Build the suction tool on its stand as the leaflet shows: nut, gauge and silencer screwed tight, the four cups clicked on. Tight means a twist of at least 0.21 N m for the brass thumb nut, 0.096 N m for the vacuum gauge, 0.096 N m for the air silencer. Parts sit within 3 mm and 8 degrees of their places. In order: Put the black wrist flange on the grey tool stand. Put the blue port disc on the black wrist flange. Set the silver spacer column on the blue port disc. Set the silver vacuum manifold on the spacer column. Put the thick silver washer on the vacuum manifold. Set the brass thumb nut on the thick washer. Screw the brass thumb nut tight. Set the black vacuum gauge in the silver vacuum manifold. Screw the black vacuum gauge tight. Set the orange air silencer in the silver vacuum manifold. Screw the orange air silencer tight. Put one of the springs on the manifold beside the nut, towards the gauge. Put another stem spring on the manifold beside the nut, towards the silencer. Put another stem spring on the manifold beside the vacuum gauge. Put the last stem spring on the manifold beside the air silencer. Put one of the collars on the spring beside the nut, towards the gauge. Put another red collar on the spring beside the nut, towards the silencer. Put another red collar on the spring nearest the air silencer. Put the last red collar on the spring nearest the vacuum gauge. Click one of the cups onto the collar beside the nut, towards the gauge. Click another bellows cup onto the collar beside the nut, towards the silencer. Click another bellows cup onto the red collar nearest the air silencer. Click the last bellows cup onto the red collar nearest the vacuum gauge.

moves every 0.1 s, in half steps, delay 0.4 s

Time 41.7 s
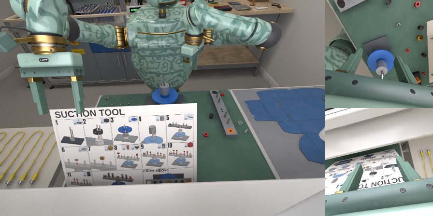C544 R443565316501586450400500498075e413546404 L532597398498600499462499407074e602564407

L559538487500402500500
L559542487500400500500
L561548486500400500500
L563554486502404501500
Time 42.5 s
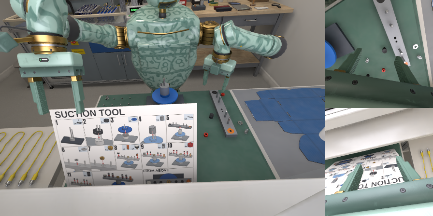C544 R443566316501586450400500498075e413546404 L558613392499600500590501456074e621582422

L506520500498494499500
hold
hold
hold
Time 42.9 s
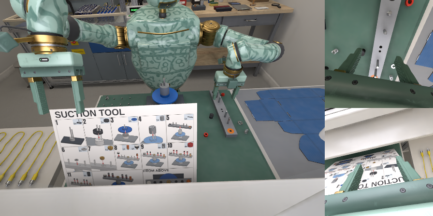C544 R443565316501586450400500498075e413546404 L568626389499600500600501502074e625590429

L500512500500502500497
L501526498500502500488
L501542498
L501552498500502500500
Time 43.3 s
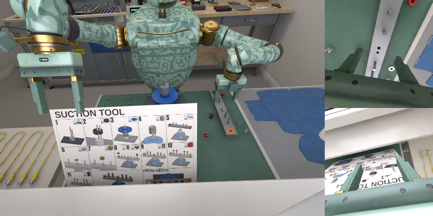C544 R443565316501586450400500498075e413546404 L569628389500600499600500503074e626590430

L500554500e498532508
L499546502
L499534502500500500500
L499522502
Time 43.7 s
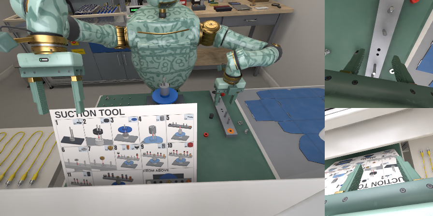C544 R443566316501586450400500498075e413546404 L569635389500600500600500502062e625594431

L500510500
hold
hold
L499498502500500500460
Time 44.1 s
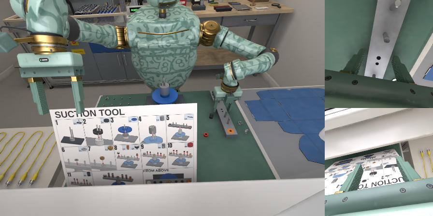C544 R443565316501586450400500498075e413546404 L569644389500600500600500502062e625599432

L499498502500500500460
L499500502500500500460
L499500502500500500490
L499500502500500500490
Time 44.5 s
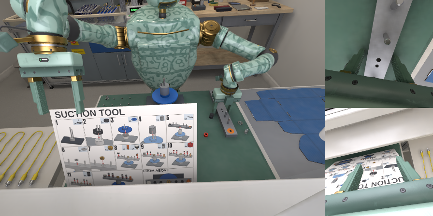C544 R443565316501586450400500498075e413546404 L569645388500600500600500501062e625599432

L499500502500500500490
hold
hold
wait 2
L499482502500502500500
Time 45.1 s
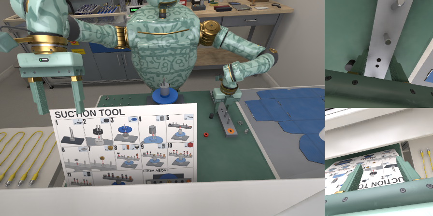C544 R443566316501586450400500498075e413546404 L569645389500600500600500502046e625599432

L497460503500506500500
L488426505497520501500
L477400512497534501500
L460392519498546499500
L446398525500554500500
L432408531500562500500
L422418534498568499500
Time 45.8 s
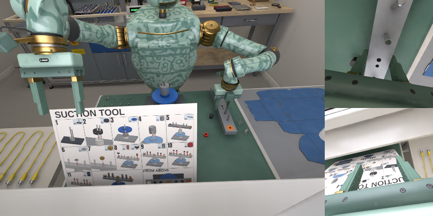C544 R443565316500586450400500498075e413546404 L567634389500600500600500491046e625592429

L415428538498570499500
L409438543499570502500
L404448545499570502500e419466439
L402454545499568502500e405468441
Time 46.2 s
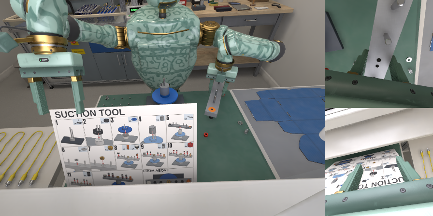C544 R443566316500586450400500498075e413546404 L555615395500600501587500450046e617580418

L400462546500564500500
L397470547500560500500
L400480546499552502500
L405488543499540502500
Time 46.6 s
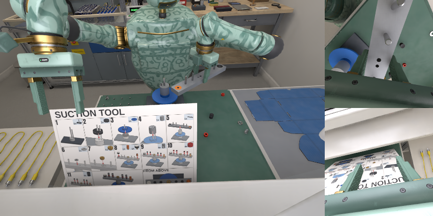C544 R443565316500586450400500498075e413546404 L536603403500600500550500413046e600572405

L428502534501524503500
L455508522501512503500
L482506509
hold
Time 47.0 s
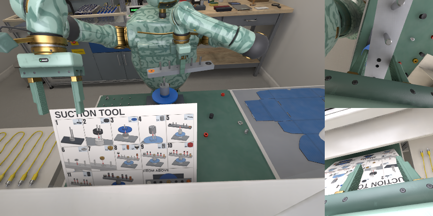C544 R443566316501586450400500498075e413546404 L514598413501600500510500401046e577566397

L499496502
hold
hold
hold
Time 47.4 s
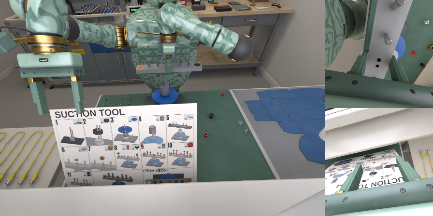C544 R443566316501586450400500498075e413546404 L506600416500600500502500400046e571568395

L493496489
L486496477e494502498
L482498465498500499500
L479500460
L480504464
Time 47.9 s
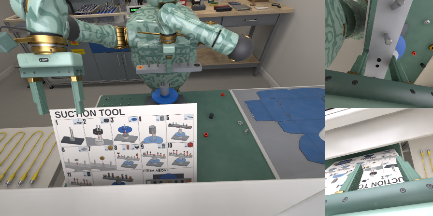C544 R443565316501586450400500498075e413546404 L505600415500600500502500400046e571567395

L486508472
L492508485
L497506497
L499506502
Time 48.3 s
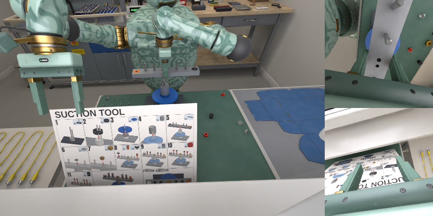C544 R443566316501586450400500498075e413546404 L501602407500600500502500400046e568567395

L499506502
hold
hold
hold
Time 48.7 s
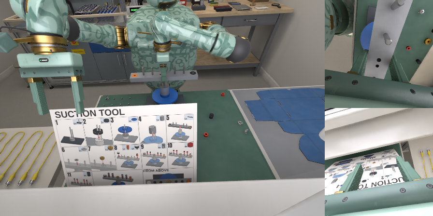C544 R443566316501586450400500498075e413546404 L500604405500600500502500400046e568569395

L499506502
L499516502
L499518502
L499516502
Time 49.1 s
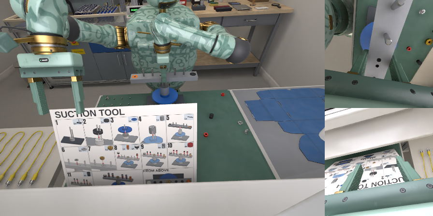C544 R443566316501586450400500498075e413546404 L500605405500600500502500400046e568569395

L499516502
L499516502
L500514500
L499512502
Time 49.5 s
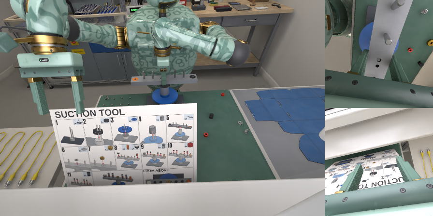C544 R443566316501586450400500498075e413546404 L500610405500600500502500400046e569572394

hold
hold
hold
hold
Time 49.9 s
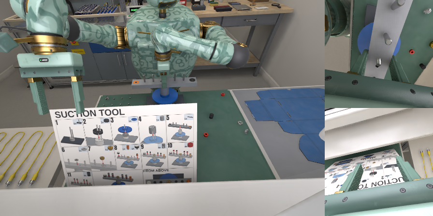C544 R443566316501586450400500498075e413546404 L500614405500600500502500400046e569575394

L499500502500500500512
hold
hold
L500500500
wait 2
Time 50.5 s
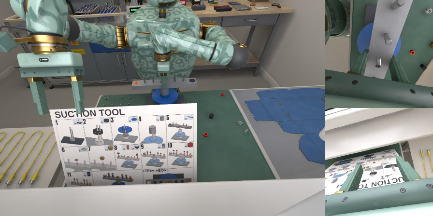C544 R443565316501586450400500498075e413546404 L500614405501600500502500400058e569575394

hold
L499482502
L502464501
L513438498500502500500e509462505
L528420492500506500500e524450510
L554426481500512500500
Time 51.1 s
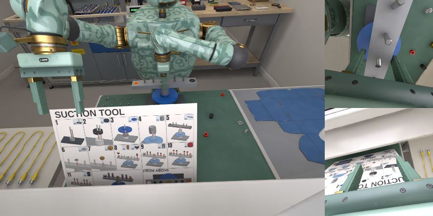C544 R443566316501586450400500498075e413546404 L500613405500600500502500400058e569574394

L579446470500514500500
L593468464500516500500
L598486462498518499497
L601502460498520499500
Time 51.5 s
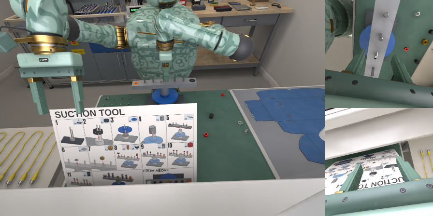C544 R443565316501586450400500498075e413546404 L506598403500600500497500400058e575564396

L601512460499522497500
L601520460501524498500e580512546
L599526460501524498495
L598532462499522497500
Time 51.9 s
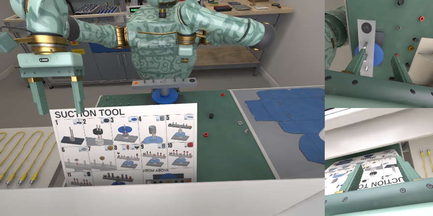C544 R443566316501586450400500498075e413546404 L527595394499600499484499401055e595561404

L595538463499522497500
L594544462498524499500
L589550463498524499500
L587556464499522497500
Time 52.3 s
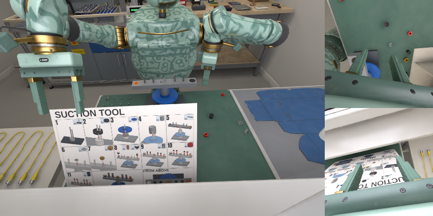C544 R443566316501586450400500498075e413546404 L548600386500600500467500406050e612564415

L584562468499520497500
L577570470499518497500
L570578472501516498500
L556584476500514500500
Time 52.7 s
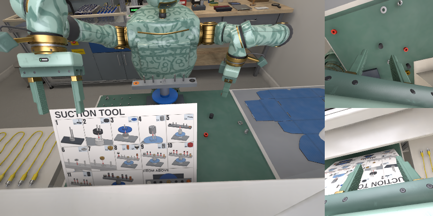C544 R443565316501586450400500498075e413546404 L568611378499600500451500413050e622569424

L541586483498512499500
L524568491
L509546497
L503524499
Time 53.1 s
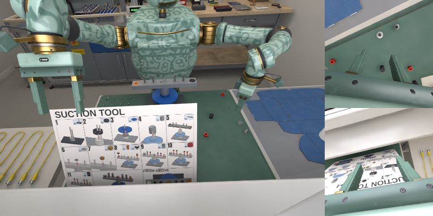C544 R443566316501586450400500498075e413546404 L583627372499600500440500420050e626575429

hold
hold
hold
hold
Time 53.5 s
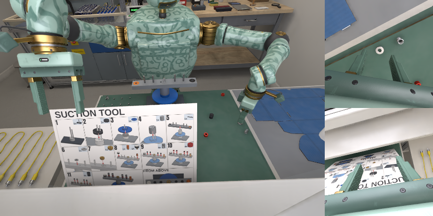C544 R443565316501586450400500498075e413546404 L586638371500600500438500422050e627580430

L497514501500502500488
L496530499
L498532499
L500524500
L499514502
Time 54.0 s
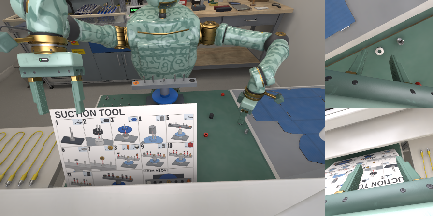C544 R443565316501586450400500498075e413546404 L586640371500600500438500422050e626580430

hold
hold
L500498500500500500462
hold
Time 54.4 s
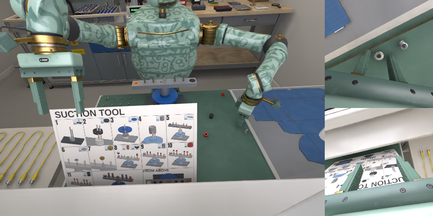C544 R443565316501586450400500498075e413546404 L586645371500600500437500422038e626583429

hold
hold
hold
hold
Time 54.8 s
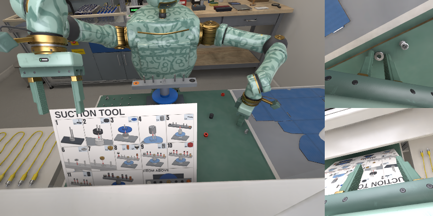C544 R443565316501586450400500498075e413546404 L586645371500600500437500422021e626583429

L497482501
L495462503
L481438509
L464420516
L447416523
L435420528
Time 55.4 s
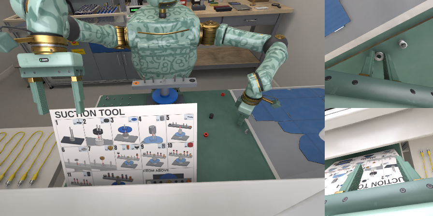C544 R443566316501586450400500498075e413546404 L585641371500600500437500422021e626581429

L425426531
L420432534
L416438534
L413442536
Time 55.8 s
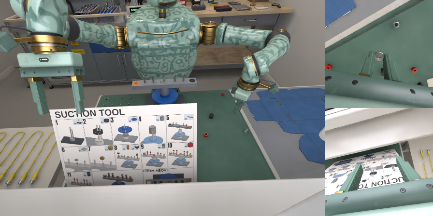C544 R443565316501586450400500498075e413546404 L575625375500600499437500422021e624574427

L409446536
L408450538
L406454538
L405460537
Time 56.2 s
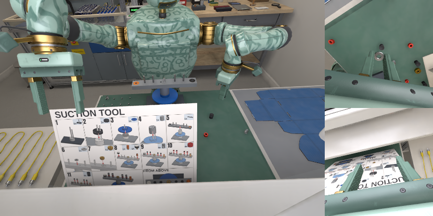C544 R443566316500586450400500498075e413546404 L557611382500600499437500422021e617568419

L404464539
L401468540e420488456
L399474540
L401482540
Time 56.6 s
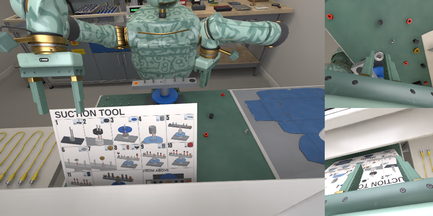C544 R443565316500586450400500498075e413546404 L537601389501600499438500422021e604561409

L404498539
L411514535
L440526523
L472530510501500503500
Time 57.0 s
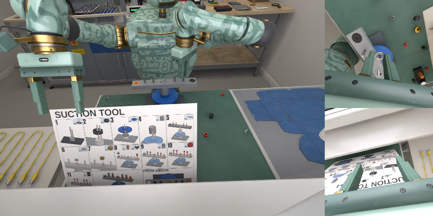C544 R443566316501586450400500498075e413546404 L516595397501600499438500422021e585558401

L493520502
hold
hold
hold
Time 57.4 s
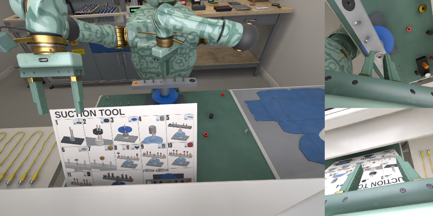C544 R442566316501586450400500498075e413546404 L502600402500600500438500422021e572560397

L495502509
L490506518
L488510517
L493514510503500499500
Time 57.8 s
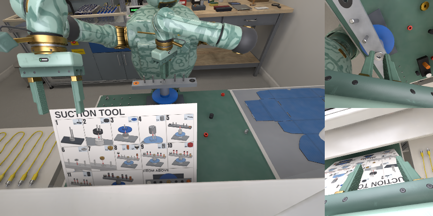C544 R443565316501586450400500498075e413546404 L502601402500600500437500422021e572561397

L498514506
L499512502
L499510502
L499508502e499512497
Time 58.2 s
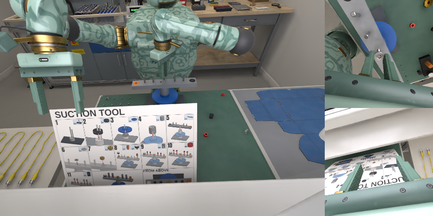C544 R443565316501586450400500498075e413546404 L500603405500600500438501422021e570562396

Le499512497
hold
hold
L500508500
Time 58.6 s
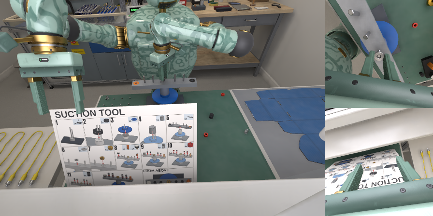C544 R443565316501586450400500498075e413546404 L500605405501600501438501422021e569564396

L500518500
L499520502
L499514502
L499506502
